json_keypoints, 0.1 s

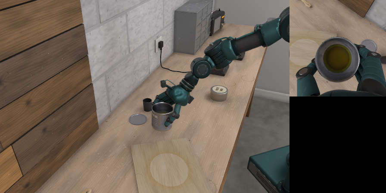R 293 562 123, 1 63 -78, 100 -1 1, 79, tips 0 -50 144, 35 40 146, 12 47 146, -12 47 146, -35 39 146. Camera -575 913 799, 81 -26 -53, -32 -95 -3
{"arm": {"points": [291.8, 486.7, 216.3, 243.9, 562.5, 122.4, 342.9, 561.4, 123.2], "thumb": [0.0, -50.2, 144.2], "index": [34.5, 39.6, 146.2], "middle": [11.5, 47.1, 146.3], "ring": [-11.5, 46.9, 146.4], "little": [-34.5, 39.4, 146.5]}}

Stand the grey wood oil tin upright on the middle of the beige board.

{"arm": {"points": [252.0, 502.4, 210.3, 198.9, 569.8, 116.4, 281.9, 583.6, 117.1], "thumb": [0.0, -17.2, 139.2], "index": [34.5, 27.3, 144.6], "middle": [11.5, 32.4, 145.4], "ring": [-11.5, 32.3, 145.5], "little": [-34.5, 25.8, 144.6]}}
